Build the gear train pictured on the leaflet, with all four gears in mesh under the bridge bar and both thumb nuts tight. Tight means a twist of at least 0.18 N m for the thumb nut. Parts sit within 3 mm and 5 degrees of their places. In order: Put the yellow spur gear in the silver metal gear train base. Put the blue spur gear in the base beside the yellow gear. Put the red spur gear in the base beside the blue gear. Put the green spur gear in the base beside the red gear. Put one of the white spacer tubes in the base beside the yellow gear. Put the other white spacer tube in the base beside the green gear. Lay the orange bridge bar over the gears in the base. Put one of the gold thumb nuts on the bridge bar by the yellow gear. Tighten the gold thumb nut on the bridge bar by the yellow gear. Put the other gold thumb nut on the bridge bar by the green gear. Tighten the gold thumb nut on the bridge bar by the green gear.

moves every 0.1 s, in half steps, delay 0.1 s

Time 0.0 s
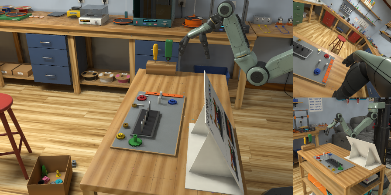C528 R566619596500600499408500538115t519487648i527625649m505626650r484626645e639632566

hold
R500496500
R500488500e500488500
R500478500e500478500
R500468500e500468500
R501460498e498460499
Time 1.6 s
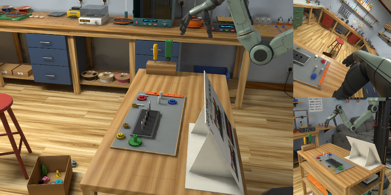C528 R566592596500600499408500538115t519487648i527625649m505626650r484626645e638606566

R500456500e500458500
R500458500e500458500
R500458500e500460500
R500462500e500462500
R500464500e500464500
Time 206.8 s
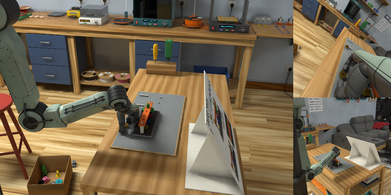C528 R482683526500600502531498595020t523529629i523583630m508553589r487549580e395650494

Rt500505500i501495500
Rt500505500
Ri500495500
Ri500495500
Rt500501500i501495500
Rt500502500i501495500
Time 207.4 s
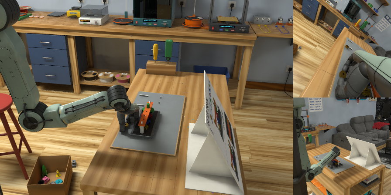C528 R482683526500600502531498595011t523534629i523577630m508553589r487549580e395650494

Rt500499500i500499500
R498502499t500502499i500498499m500500499r500500499
Rt500504498i500496498m500499496r500500496
Rt501505498i501495498
Rt500506498i501494498m500500496r500500496
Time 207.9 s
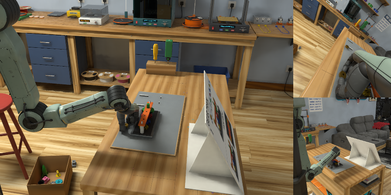C528 R482683526500600502532498595009t522535628i524574630m508552587r487549577e395650494

Rm500500496r500500497
Ri501494498m500500496r500500497
Rt501505498m500500496r500500497
Rm500500496r500501497
hold
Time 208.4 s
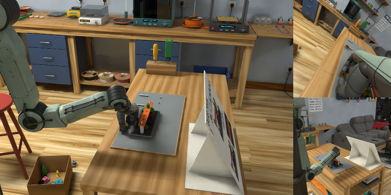C528 R482683526500600502532498595008t522536628i524574630m508552580r487549572e395650494

R500502500m500501497r500501497
hold
hold
R500498500m500501499r500501498
R500492500
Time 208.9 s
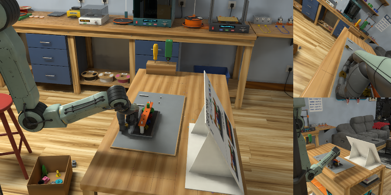C528 R482683526500600502532498595008t523536628i524574630m508553577r487550569e395650494

R501486498
R501482498
R500478500500504500500
R501474502500508500500
R499466502500512500500
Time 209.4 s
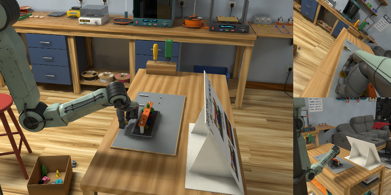C528 R482679525500600502533498594009t523536628i524574631m508554576r487551567e396650494

R498458499500514500500
R500456500500516500500
R504458501500518500500
R505464497500520500500
R509472490500524500500
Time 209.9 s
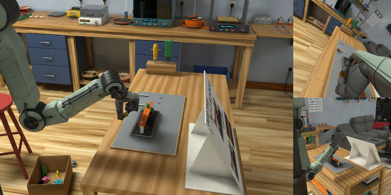C528 R482668526501600502546498589009t523536628i524574631m508554576r487551567e396650494

R515480486500528500500
R518484482500530500500
R520484481500530500500
R518482480500530500500
R518482482500530500500
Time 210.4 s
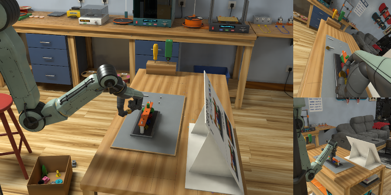C528 R487662521501600502570498572009t523536628i524574631m508554576r487551567e396650494

R520484483500532500500
R520488481500532500500
R520490481498530499500
R521496479498530499500
R521504479501530498500
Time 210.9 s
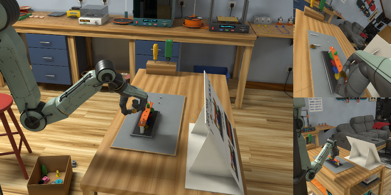C528 R493658516501600502588499548009t523536628i524574631m508554576r487551567e396650494

R521508479501530498500
R521506477498532499500
R521504479498532499500
R518506482498530499500
R514510487500526500500
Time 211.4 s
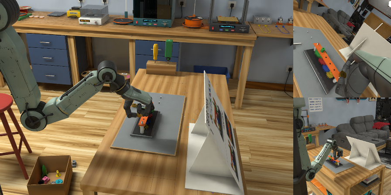C528 R499660510501600501598498519009t523536628i524574631m508554576r487551567e397649495

R510512493500524500500
R507514498498520499500
R502512501498512499500t500504499i501493497r500501500
R500506500
R500502500501502498500
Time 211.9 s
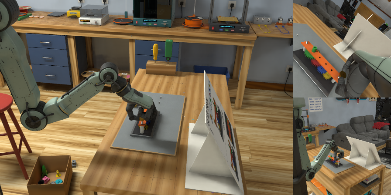C528 R501663509501600501600499501009t523536629i524574631m508554576r487552567e396650495

R500500500
hold
hold
R502500501499500504500
R502502501500500508500
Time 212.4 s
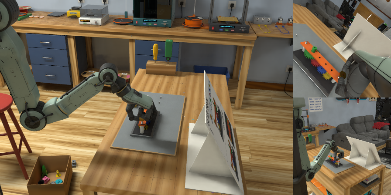C528 R501663509502600501600498501009t523536629i524574631m508554576r487552567e395650495

hold
R500504500
R498502499
hold
hold
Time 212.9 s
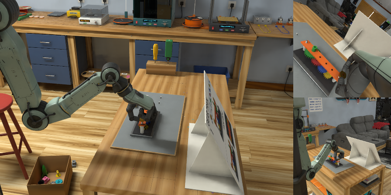C528 R501664509498600501600502501009t523536629i524574631m508554576r487552567e397649495

hold
hold
R499500502
hold
R502502501
hold
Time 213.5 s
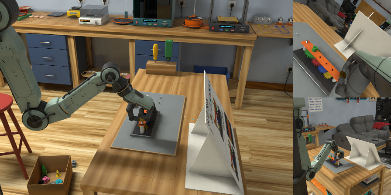C528 R501664509499600501600501501009t523536629i524574631m508554576r487552567e397649495

hold
R500500500
R498502499
hold
R500502500
R500502500
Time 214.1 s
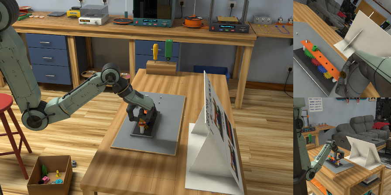C528 R501665509499600501600501501009t523536629i524574631m508554576r487552567e397649495

hold
R498502499
hold
R500500500
hold
